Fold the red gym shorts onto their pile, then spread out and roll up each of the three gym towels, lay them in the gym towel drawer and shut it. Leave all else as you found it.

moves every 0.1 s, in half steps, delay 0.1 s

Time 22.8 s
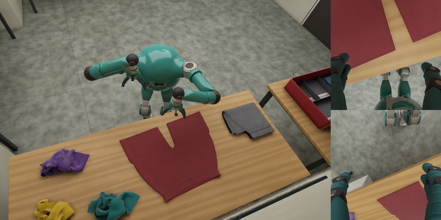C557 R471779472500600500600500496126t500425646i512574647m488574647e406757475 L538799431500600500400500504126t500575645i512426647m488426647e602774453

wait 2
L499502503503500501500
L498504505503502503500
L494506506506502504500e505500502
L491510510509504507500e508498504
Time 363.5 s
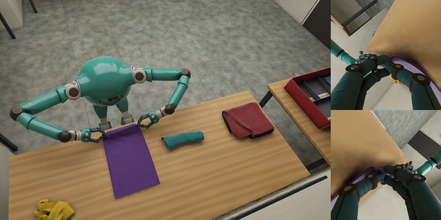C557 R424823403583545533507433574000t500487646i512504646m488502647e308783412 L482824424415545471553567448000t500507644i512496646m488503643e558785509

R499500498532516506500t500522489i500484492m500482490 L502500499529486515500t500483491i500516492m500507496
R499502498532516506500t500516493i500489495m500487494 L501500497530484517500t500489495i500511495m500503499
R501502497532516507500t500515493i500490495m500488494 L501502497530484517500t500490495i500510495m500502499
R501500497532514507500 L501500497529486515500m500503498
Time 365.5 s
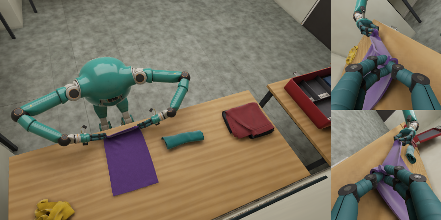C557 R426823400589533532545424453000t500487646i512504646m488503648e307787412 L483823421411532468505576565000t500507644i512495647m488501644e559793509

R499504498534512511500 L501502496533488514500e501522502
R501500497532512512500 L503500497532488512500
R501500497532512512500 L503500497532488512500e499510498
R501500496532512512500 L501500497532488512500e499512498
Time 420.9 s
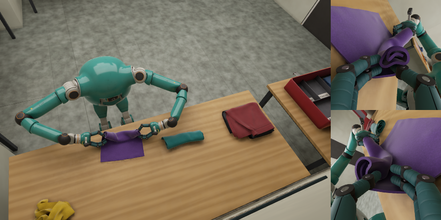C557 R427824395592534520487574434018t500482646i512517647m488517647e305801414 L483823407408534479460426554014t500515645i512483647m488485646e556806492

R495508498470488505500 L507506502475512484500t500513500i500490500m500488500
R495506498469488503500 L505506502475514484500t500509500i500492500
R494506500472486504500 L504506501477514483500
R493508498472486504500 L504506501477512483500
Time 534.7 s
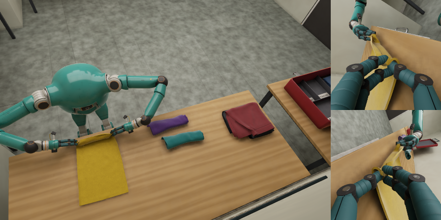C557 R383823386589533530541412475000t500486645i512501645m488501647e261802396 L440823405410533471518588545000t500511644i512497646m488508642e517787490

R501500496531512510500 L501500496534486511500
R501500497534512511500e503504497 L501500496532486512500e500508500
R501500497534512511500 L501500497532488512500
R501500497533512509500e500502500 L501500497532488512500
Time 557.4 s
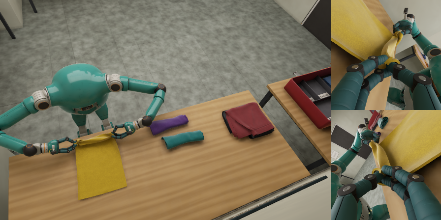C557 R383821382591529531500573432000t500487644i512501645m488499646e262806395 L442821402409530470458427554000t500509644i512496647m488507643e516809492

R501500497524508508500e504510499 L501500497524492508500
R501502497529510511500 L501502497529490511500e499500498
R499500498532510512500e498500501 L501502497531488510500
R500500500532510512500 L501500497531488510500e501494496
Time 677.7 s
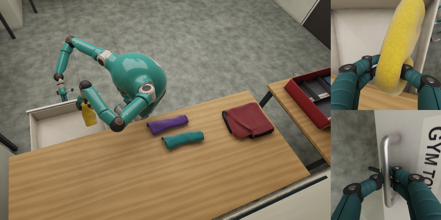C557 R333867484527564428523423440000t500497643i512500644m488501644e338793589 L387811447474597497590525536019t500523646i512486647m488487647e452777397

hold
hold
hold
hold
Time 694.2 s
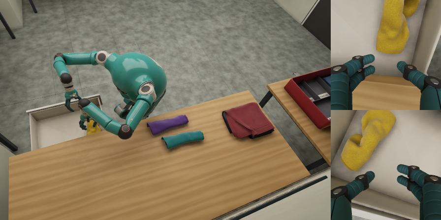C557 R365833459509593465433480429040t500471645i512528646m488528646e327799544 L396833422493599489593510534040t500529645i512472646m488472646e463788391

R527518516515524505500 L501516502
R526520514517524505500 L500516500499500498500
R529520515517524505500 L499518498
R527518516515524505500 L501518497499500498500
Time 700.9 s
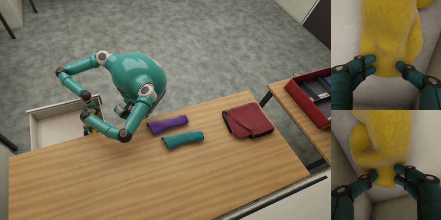C557 R386866468500600500400500491028t500477645i512522647m488522647e333809520 L396865422503600492594500535036t500527646i512474647m488474646e461804393

R494502502500496500500 L502502499
R492502503500492500500m500500499
R491502505500492500500 L501504497500502500500t500501500m500499501
R489502506500492500500 L501504497m500499501
R489502506500490500500t500501500m500501500 L502502499
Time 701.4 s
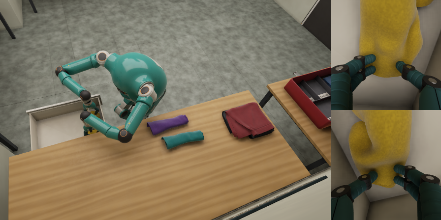C557 R385865469500600500401500487028t500476645i512522647m488521646e332808521 L397865422502600492594501534036t500527646i512474647m488474646e462804393

R491502505500490500500m500501501 L504502499
R491504505500490500500 L503502497501502497500i500500499
R491502505500492500500
R489502506500492500500 L501504497
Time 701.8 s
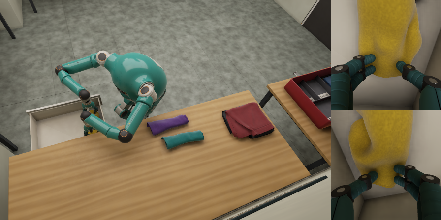C557 R383866470500600500402500479028t500477645i512522647m488522646e331808523 L397865422503600492594500533037t500527646i512473647m488473647e462804392

R489502506500490500500 Li500501500
R491502505500490500500 L503502497
R491502505500492500500 L503502497499502498500
R491502505500492500500 Li500502500
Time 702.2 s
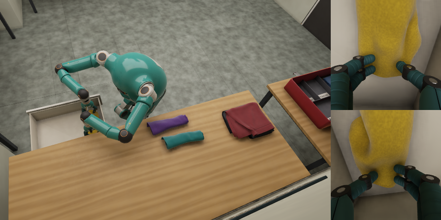C557 R381866471500600500404500473028t500477645i512522647m488522646e331807526 L397865421503600492594500533037t500528646i512473646m488473647e462804392

R489502506500490500500 L502504499m500500499
R489502504502490499500 L504504499500500500500
R491502503502492499500
R494502502500496500500m500500501 L501502497i500502500
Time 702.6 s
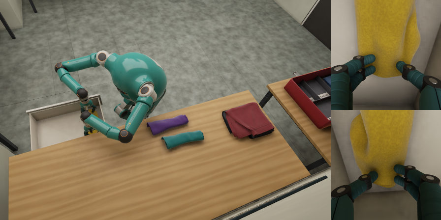C557 R379866472500600500406500466028t500477645i512522647m488522646e330806528 L398865421503600492595500532037t500528646i512473646m488474646e463804392

Lm500501501
Rt500500501
hold
R500500500 L502500499
R500490500 L502490499i500502500
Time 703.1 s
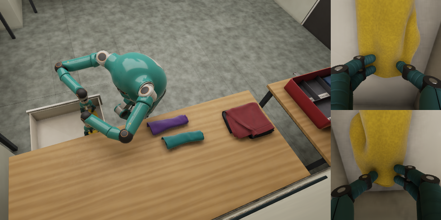C557 R378866473500600500407500464028t500477646i512522647m488522647e330806529 L398865421503600492595500532036t500528646i512474646m488474647e463804392

R502478499 L500478500
R501472497t500500499m500500499 L498472501
R499470498i500499499 L498470501
R499460498499498503500 L501460502499498503500i500499500
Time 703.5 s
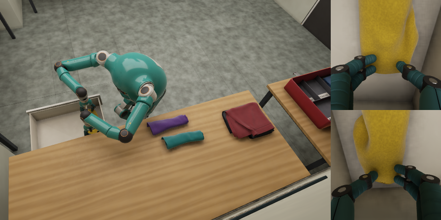C557 R379862472500600500407500464028t500477646i512523647m488522647e330804528 L398861421503600492595500532036t500528646i512475646m488474647e463802392

R499450496498496505500i500499500 L504450505499496504500
R496446495498494507500 L505446507500494506500
R496446495498494507500 L505448507498494507500
R496448495498496507500 L503448508498494507500
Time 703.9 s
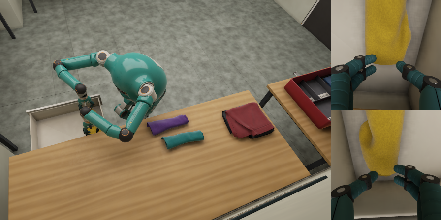C557 R378852472496600499408496462028t500477645i512522647m488522646e329798527 L398851422500600492594503535036t500528646i512475646m488474647e464798391

R498448494498496507500 L503448508500494506500
R498446494498496507500 L504446505500494506500
R498450494498496505500 L505450507500494506500e506468498
R499470496497496503500 L501470504499496504500
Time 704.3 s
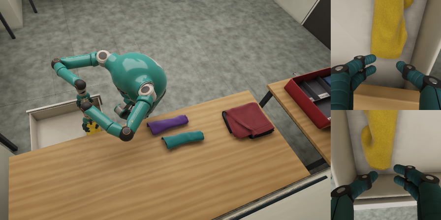C557 R377840471491600497409491459028t500477645i512522647m488522646e330792524 L399840423495599491592508539036t500528646i512474646m488474647e465793390

R500490500 L501490502
hold
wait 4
L499502498
hold
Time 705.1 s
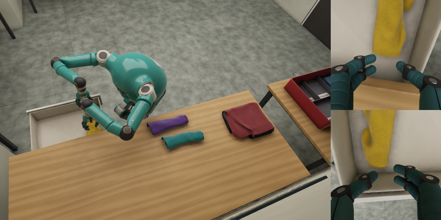C557 R377836470490599495410489457028t500477645i512522647m488522646e330790524 L399836424493599491591510540036t500528646i512474646m488474647e465790390

hold
hold
R501480496499492503500t500491500i500509500m500509500e502482495 L512480504499490503500t500508500i500492500m500492500
R500460489498484505500t500483500i500517500m500517500e505458492 L524460508498482507500t500516500i500483500m500483500
R500452487498480505500t500476500i500524500m500524500e504448499 L529452511499480509500t500523500i500476500m500476500
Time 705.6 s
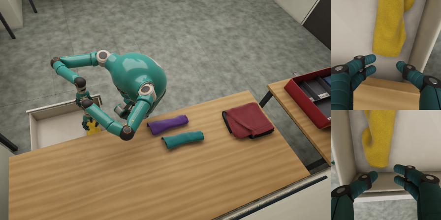C557 R377835470489599495411488455030t500476645i512523647m488523646e330788523 L400834424493599490590511543038t500529646i512473646m488473647e466789390

R500452489498480505500t500473500i500527500m500527500e504458499 L531452508498480507500t500527500i500472500m500472500
R500452489496480506500t500472500i500528499m500528500e507470495 L529454509498480507500t500521500i500476500m500476500e524462496
R500454487496480506500t500475500i500527499m500522500e506474494 L529456509500480506500t500515499m500485499e526448497
R501454485498480505500i500518499m500517500e508462497 L531452508500478506500m500493499
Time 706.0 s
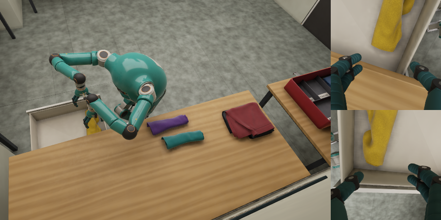C557 R377824467486599490419483443090t500446646i512552648m488553647e331779522 L406824426488598487581517556096t500557646i512444647m488444648e471782389

R502454487498480505500t500491499m500510499e506456504 L531452508498478507500
R500454489495480504500e506464506 L529454511498480507500
R500456489495482504500 L527458509499482504500e520464503
R500474494499490503500m500501500 L517476507501488502500e514474503
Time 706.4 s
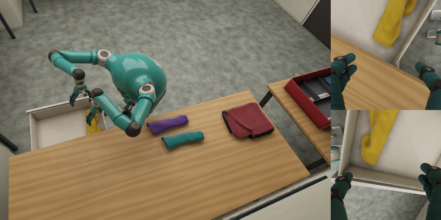C557 R377814464485598485430479432124t500429646i512570647m488569647e333771523 L413813428485598484570522568109t500564645i512437647m488438647e476773389

Le505488502
L498500501500500500500
hold
L500500500
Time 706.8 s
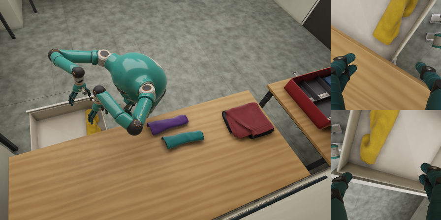C557 R377811463484597484433478429125t500428645i512570647m488571647e333769522 L415810429485597483566523571110t500564645i512437647m488437647e478770389

B500500505
B499501512
B498503521
B498504530
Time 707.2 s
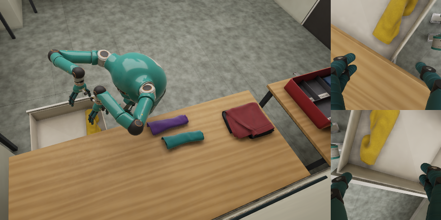C557 R378811462485597484434478428125t500428645i512570647m488571647e334769520 L417810428485597483565523572110t500564645i512437647m488437647e481770389

B497504539
B496505546
B496506553
B495507560
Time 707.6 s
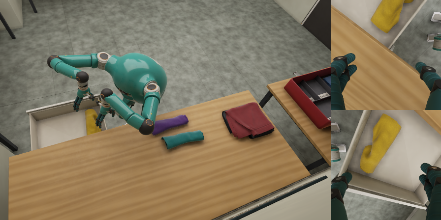C557 R388811452486597482443478421125t500428645i512570647m488571647e337770505 L430810422487597482557523579110t500564645i512437647m488437647e498770391

B495507565
B495508570
B494508575
B493509578
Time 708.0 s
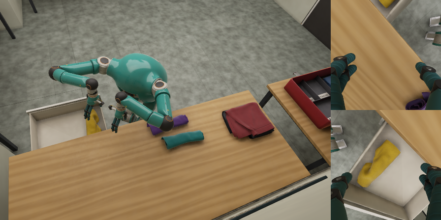C557 R408811437490597480459478412125t500428645i512570647m488571647e348770479 L454810416491597479540523589110t500564645i512437647m488437647e527770399

B493509580
B493509582
B494509582
B494509581
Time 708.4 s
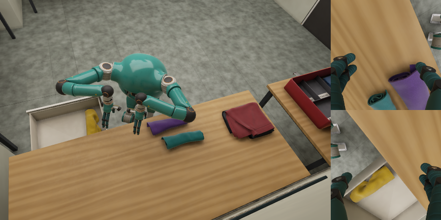C557 R436811425495597478482478404125t500428645i512570647m488571647e367770451 L486810416496597478518523596110t500564645i512437647m488437647e561770417

B493509580
B493509576
B494508573
B495508569
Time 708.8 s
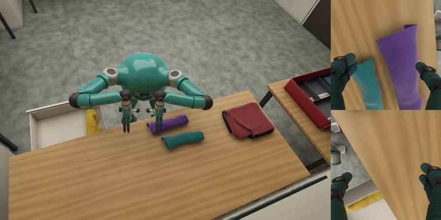C557 R466811419500597478505478403125t500428645i512570647m488571647e393770429 L517810423501597477494523597110t500564645i512437647m488437647e589770442

B495507565
B495506559
B496506552
B497505544
